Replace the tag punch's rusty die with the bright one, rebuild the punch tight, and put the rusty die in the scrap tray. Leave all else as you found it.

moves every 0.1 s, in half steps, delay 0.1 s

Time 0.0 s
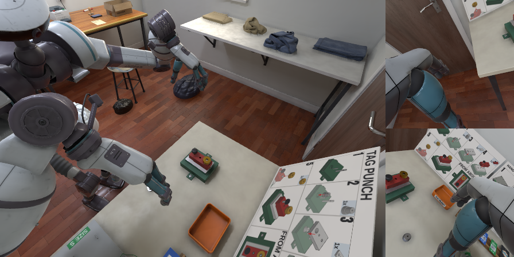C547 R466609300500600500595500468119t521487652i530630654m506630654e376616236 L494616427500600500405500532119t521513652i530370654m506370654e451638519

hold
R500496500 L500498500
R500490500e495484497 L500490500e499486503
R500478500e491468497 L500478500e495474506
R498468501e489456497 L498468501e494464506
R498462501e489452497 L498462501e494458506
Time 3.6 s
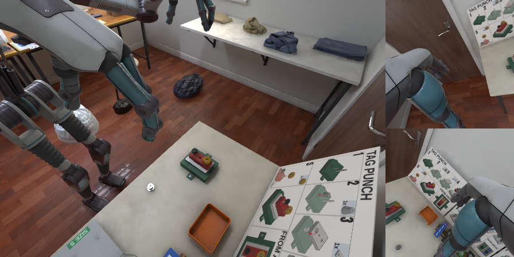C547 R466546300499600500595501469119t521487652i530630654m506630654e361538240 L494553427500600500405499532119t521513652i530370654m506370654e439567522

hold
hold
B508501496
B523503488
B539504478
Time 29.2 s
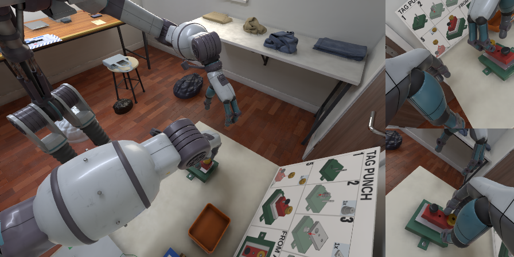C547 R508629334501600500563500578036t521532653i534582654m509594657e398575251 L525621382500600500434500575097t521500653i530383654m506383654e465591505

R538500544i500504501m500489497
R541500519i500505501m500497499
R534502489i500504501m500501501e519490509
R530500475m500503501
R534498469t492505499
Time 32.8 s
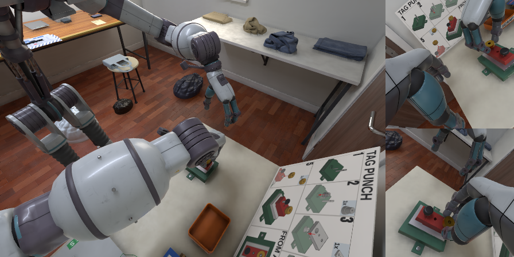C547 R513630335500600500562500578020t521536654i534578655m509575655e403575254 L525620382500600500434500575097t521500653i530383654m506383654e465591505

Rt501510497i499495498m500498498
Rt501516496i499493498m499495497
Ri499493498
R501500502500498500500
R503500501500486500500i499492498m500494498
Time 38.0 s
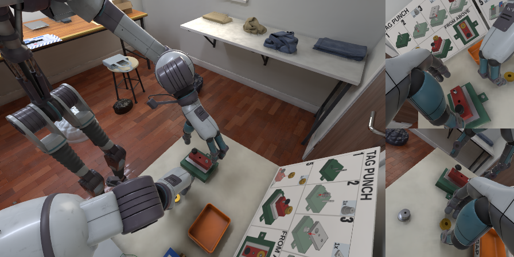C547 R487640307500600500562500578041t521528653i534590654m509589654e371573239 L507623339503600498422503562097t521500653i530383654m506383654e469610464

R493446485500536500500 L498510501
R492456477500546500500e467472480
R490468478500548500500
R494478481500538500500
R495486489500526500500
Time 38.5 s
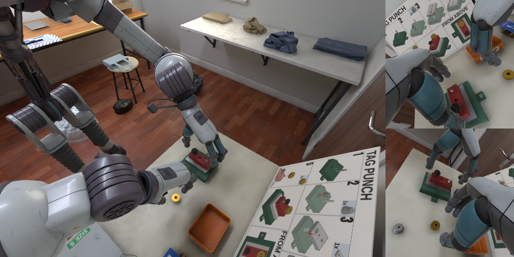C547 R485626303500600500583500555048t521524653i534592655m509592655e364567235 L507626339503600498422504563097t521500653i530383654m506383654e468611464

R499494494500514500500
R499498498
hold
hold
L502512499500496500500
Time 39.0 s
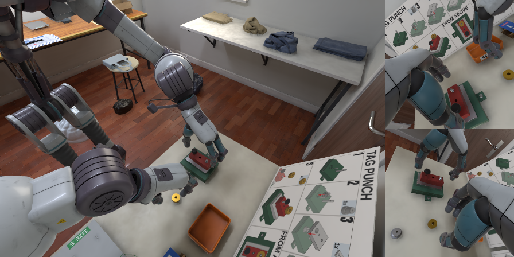C547 R484624301500600500590500545048t521524653i534592655m509592655e362567234 L507626339503600498422504563097t521500653i530383654m506383654e468611464

L502528499
L501540497
L502540499
L503532501500498500500
L501524502t500499500i500503500m500502500
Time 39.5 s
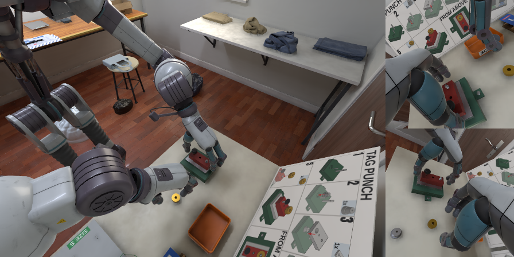C547 R484624301500600500589500545048t521524653i534592655m509592655e362567234 L507634339503600498421504561097t521500653i530383654m506383654e466613465

Lt500496500i500506500m500505500
Lt500496500i500506500m500505500
Lt500496500i500506500m500505500
L500500500t500496500i500506500m500505500
Lt500496500i500506500m500505500
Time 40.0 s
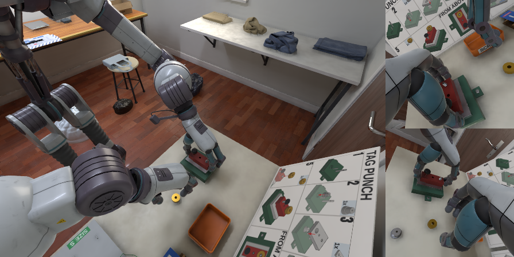C547 R484624301500600500589500545048t521524653i534592655m509592655e362567234 L507636339503600498420504560085t522496653i530391654m506389654e465614465

Lt500496500i500501500m500505500
Lt499500500i500502500m499500500
Lt500494500i500506500m500502499
Lt500486500i500510500m500504499
Lt501481500i500513500m500506500
hold
Lt501481500i500514500m500507500
hold
L500498500
L500482500
L500464500
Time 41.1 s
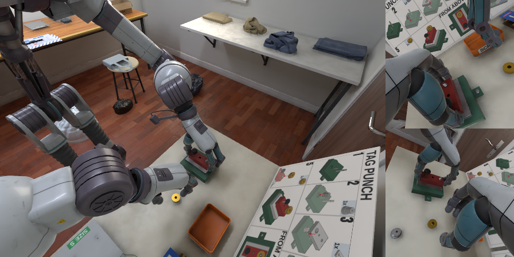C547 R484624301500600500589500545048t521524653i534592655m509592655e362567234 L507635339503600498420503560079t522493654i530394655m506393655e464614465

L501448497
L502446499e524480489
L507448501e525476493
L522454505
L550474513501502502500
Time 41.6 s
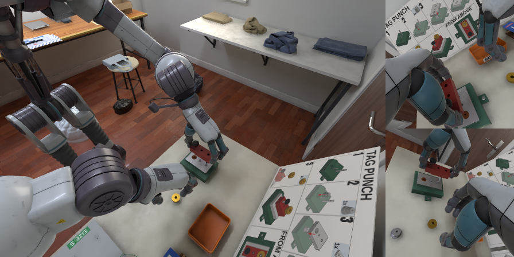C547 R484624301500600500589500545048t521524653i534592655m509592655e362566234 L508623339503600498420504560079t522493654i530395655m506394655e469611463

L580490521
L605500527500502500500
L614506530
L600528527
L574552519
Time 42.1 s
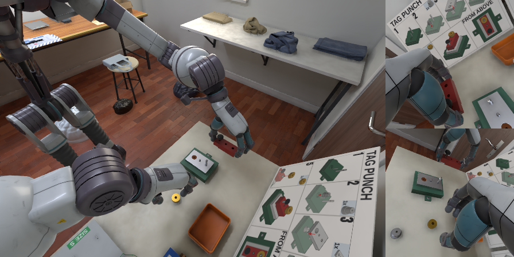C547 R485624301500600500589500545048t521524653i534592655m509592655e362566234 L532622344502600498421503562079t522493654i530395655m506394655e474604465

L540570511
L517574503
L503566501
L500548500e487510506
L499522498
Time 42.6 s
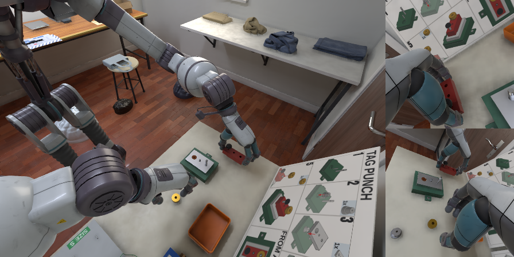C547 R484624301500600500589500545048t521524653i534592655m509592655e362566234 L540639346502600498421503562079t522493654i530395655m506394655e472607466

L498508501
hold
hold
L501504497
L501510497
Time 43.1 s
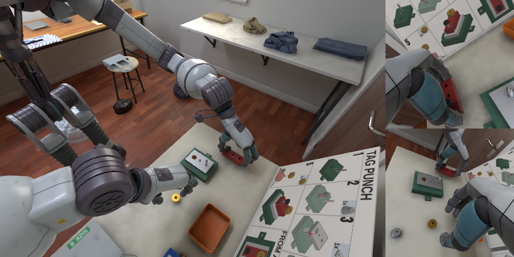C547 R484624301500600500589500545048t521524653i534592655m509592655e362566234 L540641346503600498421503562079t522493654i530395655m506394655e471607467

L501516497501500502500
L502514499501498502500t501485499i499510499m500505499
Lt500495500i500503500m500502500
Lt500501500i500499500m500499500
hold
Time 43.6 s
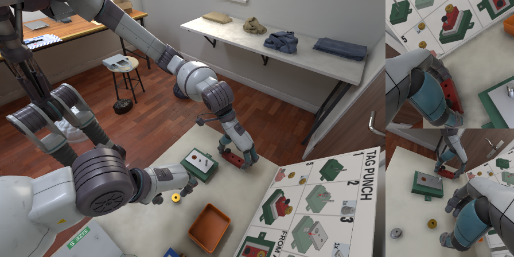C547 R484624301500600500589500545048t521524653i534592655m509592655e362566234 L540644346502600498421503561080t522494653i530394655m506393655e470608466

Li500499500m500499500
Lt500500501i500499500m500499500
L500500500t500502500i500497500m500497500
Lt500507500i500491500m500492500
Lt500508500i500491500m500491500
Lt500505500
Lt500500499
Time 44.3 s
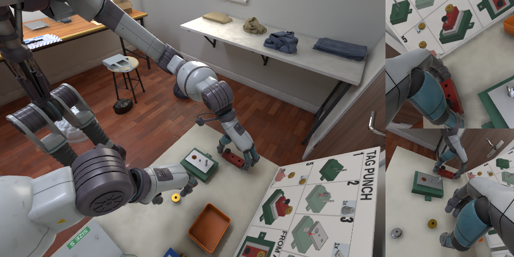C547 R484624301500600500589500545048t521524653i534592655m509592655e362566234 L540644346502600498421502561097t521502654i530384655m506385655e470608466

hold
hold
hold
L500496500
L500478500
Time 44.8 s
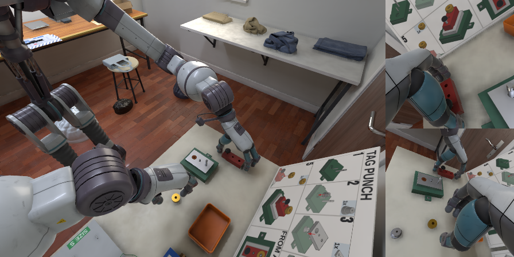C547 R484624301500600500589500545048t521524653i534592655m509592655e362566234 L540644346502600498421502561099t522502653i530383655m506382655e470608466

L500454500
L498424501
L491408500
L470418492
L441442487
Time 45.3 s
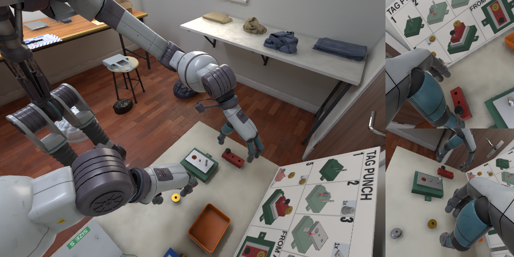C547 R484624301500600500589500545048t521524653i534592655m509592655e362566234 L539628346502600498421503561099t521502653i530383655m506382655e474605466

L406472481500502500500e494510501
L385488478
L384504476500502500500
L400514477
L432540485
